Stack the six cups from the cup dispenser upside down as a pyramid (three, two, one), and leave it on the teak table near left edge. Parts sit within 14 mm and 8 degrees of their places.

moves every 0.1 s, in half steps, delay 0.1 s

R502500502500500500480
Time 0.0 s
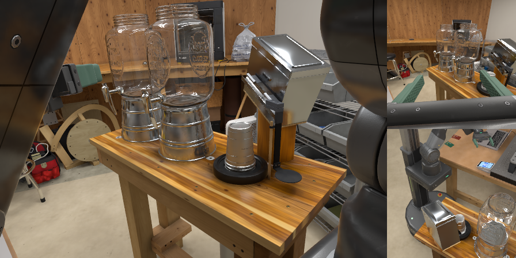C520 R455511329498507600599489503110e506432284

R509502509494504505500
R520508522489510509500
R531514535481518516500
R538520543474524523500
R542520544470528527500
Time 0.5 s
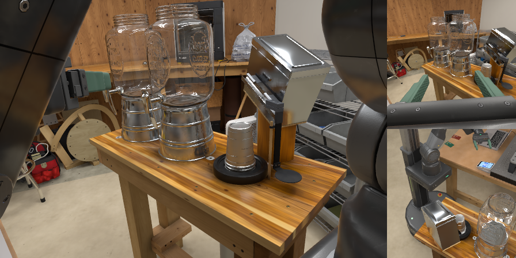C520 R460513334506518598600498494090e508430287

R542520542471530529500
R538520541473530531500
R536520537475530531500
R533518533477532530500
R533516533477534530500
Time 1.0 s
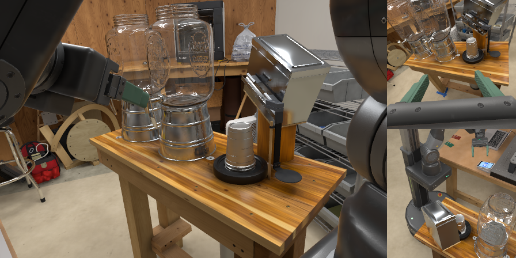C520 R470519345524546585591520464090e517425296

R531516531479534530500
R529516529481534532500
R527516528481536532500
R527514526483536532500
R524514524485536530500
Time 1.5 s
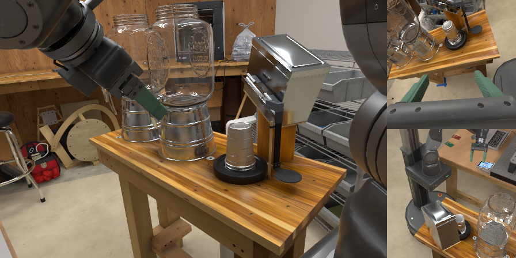C520 R478524353531570564564534431090e526422303

R522514524485536530500
R522514524485538532500
R522512524487538531500
R520512524489538529500
R518512522489540527500
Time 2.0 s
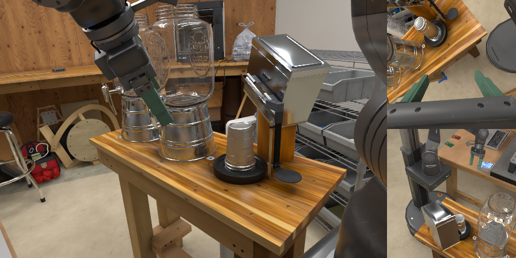C520 R484528360528586542525536410090e533420307

R518510522489540527500
R516510523491540529500
R516510521491540529500
R516510521491542527500
R516510523492542527500
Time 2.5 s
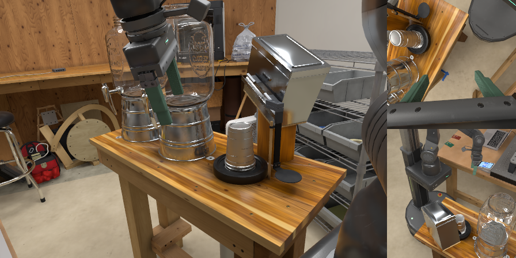C520 R488531366516596524479527406090e539420309

R514510523492542527500
R514508521492542525500
R514506521492542525500
R512508523494542525500
R512508523494544525500
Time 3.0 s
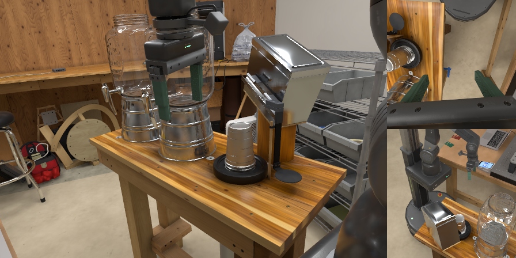C520 R492533372498599514438510422090e542419311

R512508523492544525500
R512508523494544525500
R512508523494544525500
R512506521494542523500
R512506523494544523500
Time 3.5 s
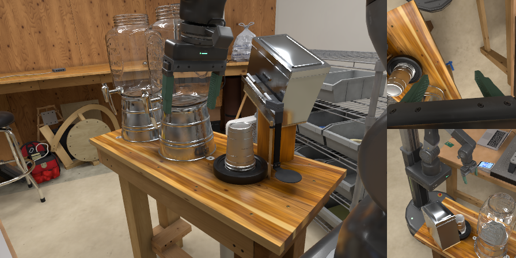C520 R495536379480597512412488455090e544419312

R512506523494544523500
R512506523494544523500
R512506523494544523500
R512506525492544523500
R512508525492544523500
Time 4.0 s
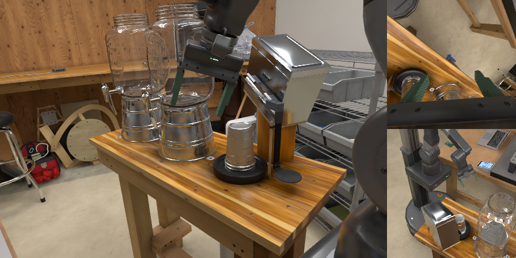C520 R498538386465592518406466496090e546419313

R512506525494544523500
R512506523494546521500
R512506523494546521500
R512506525494544523500
R514506525494544523500
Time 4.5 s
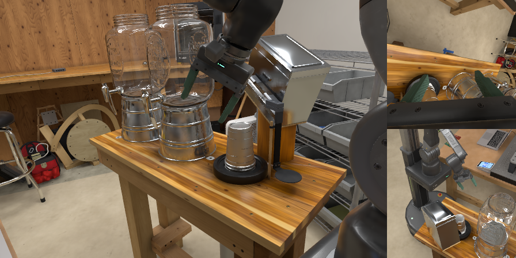C520 R502540393456585529423448537090e546420316

R514506523494544521500
R512506523494546521500
R512506525494546521500
R512504517496532516500
hold
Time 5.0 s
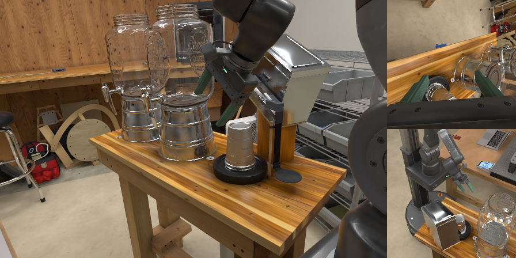C520 R505542399455578543457439566090e545420320

R502498500500502502500
hold
R500500500
R503502506498512504500
R510504517495532515500
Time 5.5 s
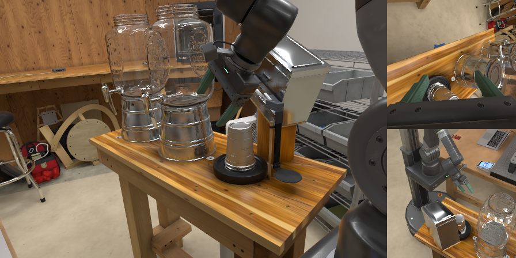C520 R506542400455577544461438568090e546420320

R514506523494542521500
R516506523494544521500
R514506523494546521500
R514508523494546521500
R516508523494546523500
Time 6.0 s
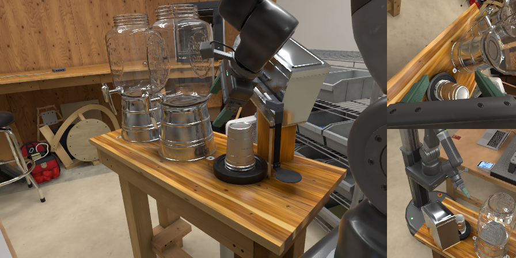C520 R510544406461572557504439579090e544421324

R516506523494546523500
R516506521496544520500
R516506521496544520500
R516508521496546520500
R516508519496546520500
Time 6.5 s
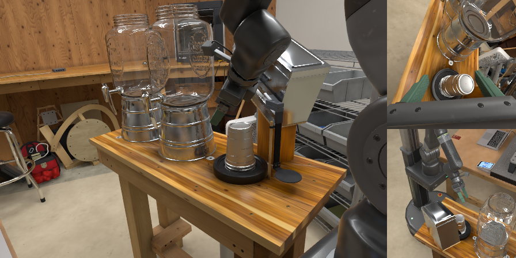C520 R514546413474569568549449571090e543422329

R516508519496546520500
R516506519498546520500
R516506519498546520500
R516508517498546520500
R516508517498546520500
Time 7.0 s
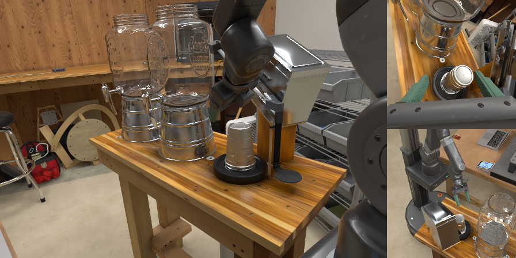C520 R518548418492568573584465542090e540424334

R516508517498546520500
R515508515498546520500
R515506515498546518500
R515508513498546518500
R513508513500546520500
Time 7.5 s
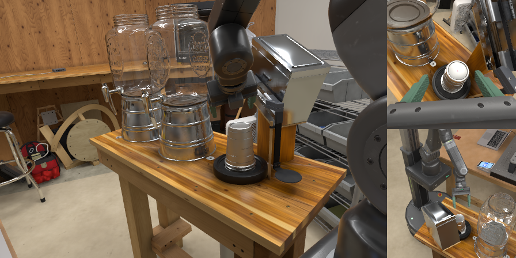C520 R523550423512570570598483501090e538426340

R513508511500544518500
R513506509498540516500
R511504507499534514500
R509504505499528512500
R504502504499520508500
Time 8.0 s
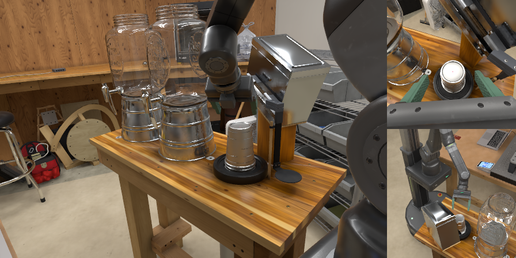C520 R526553426526574563593498464090e536429346

R502500500
hold
hold
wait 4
R502498496
hold
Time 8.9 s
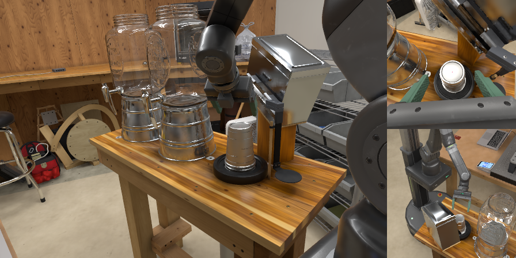C520 R526553426528575560591500458090e536429347

R500498498
hold
R502502500
R505512506
R507526513
R510544521
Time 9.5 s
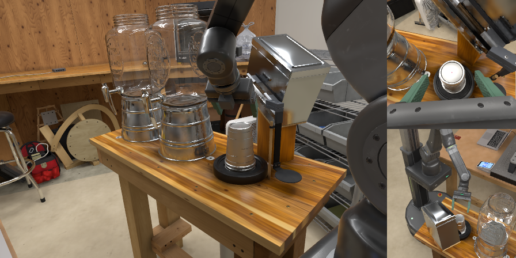C520 R527555427528575560591500458090e536430348

R513556527
R513556527
R510550523
R510540519
R509532513502500500493
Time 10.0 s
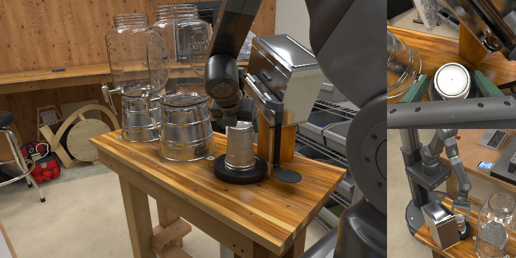C520 R530569434528575560591500458090e532439362

R507522509
R503514506
hold
hold
R500498498500500500488
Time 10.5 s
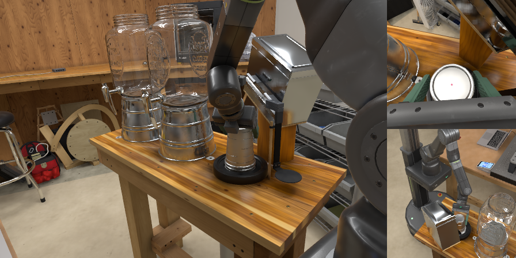C520 R531574437528574561591500458083e530443368

hold
hold
R502494498
R502484498500500500497
R500472498
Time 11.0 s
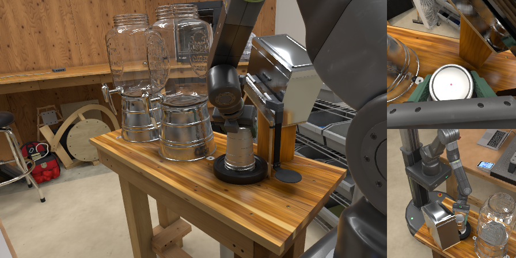C520 R531573437528574561591500458073e531443367

R500462498
R500462498
R500468498
R500478498
hold
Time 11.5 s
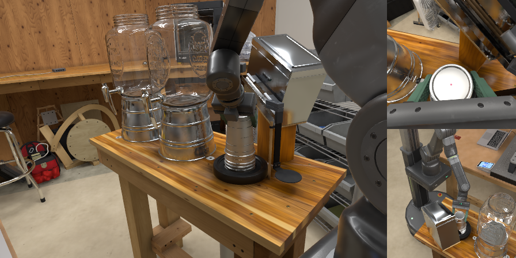C520 R531565437528575561591500458073e534438361

hold
hold
hold
R502482498
R502462498
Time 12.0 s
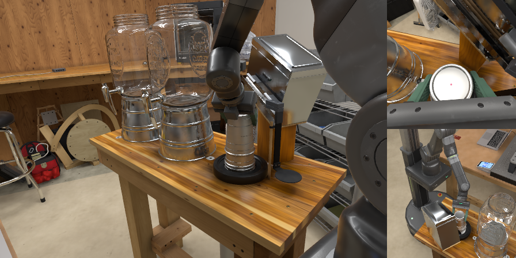C520 R531564437528575561591500458072e534437361

R502436498
R500418498
R500406498
R497406490
R484426463
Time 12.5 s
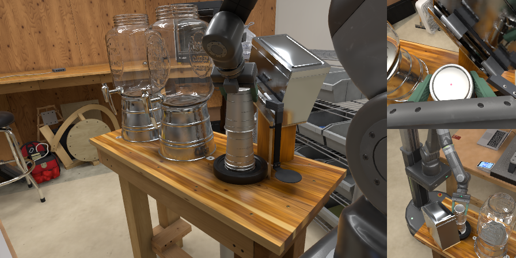C520 R531544436528574561591500458072e540429348

R474450434
R466476417
R461492409
R459504407
R463512411
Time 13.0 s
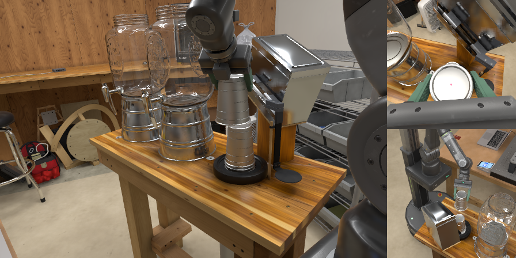C520 R522535417528574561591500458072e542422329

R468536421
R474562436
R482584463
R493594485
R499598494
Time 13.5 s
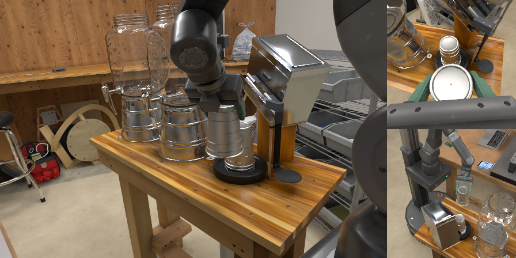C520 R516547401528574561591500458072e535423330

R502596496
R500588498
R500576498
R500562498
R500548498
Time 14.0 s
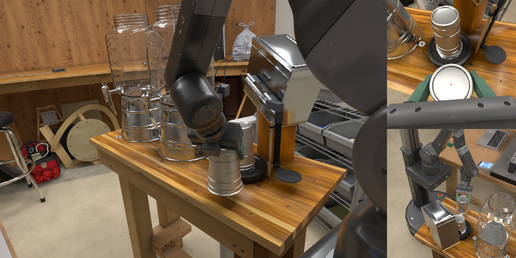C520 R515574400528574561591500458072e516437349

R502534498
R502524498
R502516498
R500510498
R500504498
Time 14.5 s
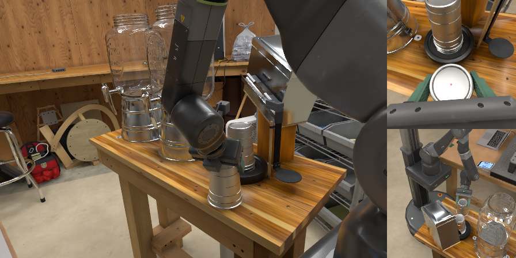C520 R515582400528574561591500458072e508444356

hold
R502500500
hold
R502500500500500500511
hold
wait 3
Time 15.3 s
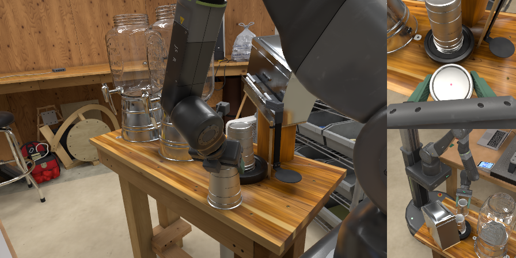C520 R515582400528574561591500458082e508445357

hold
R502496498
R502484498
R502468500500500500507
R505444506
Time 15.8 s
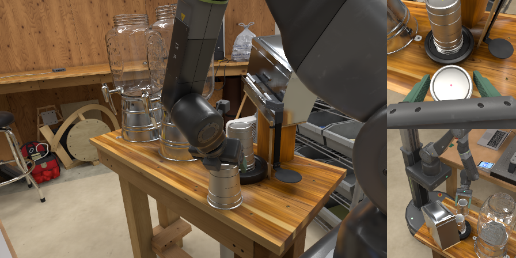C520 R515580400528574561591500458083e509444356

R507428513
R515424531502500500500
R523432552
R531452569502500498500
R536470579
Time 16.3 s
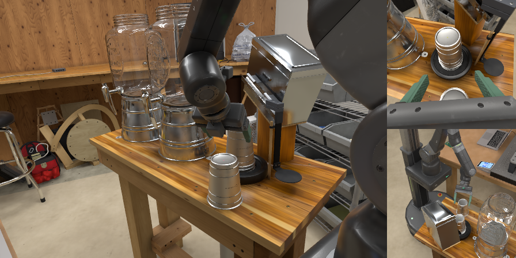C520 R519562409528574561591500458090e525432346

R533486577504500500500
R531494571
R526498558
R522498546
R515498531502500500500
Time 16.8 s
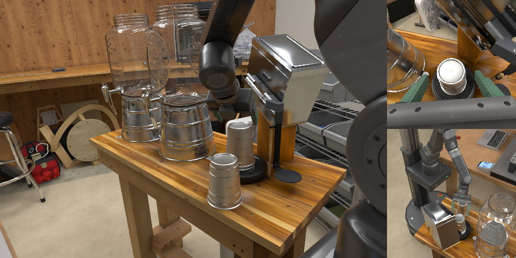C520 R528560428529573562591500458090e532433353

R508498519
R505498508
R502498502
hold
hold
R502512502
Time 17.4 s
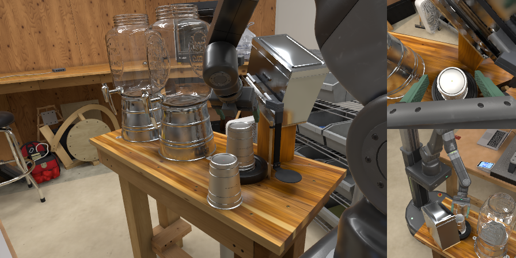C520 R529560433529572563591500458090e534434356

R505526506
R505538510
R505544510
R505542510
R505532508500500500493
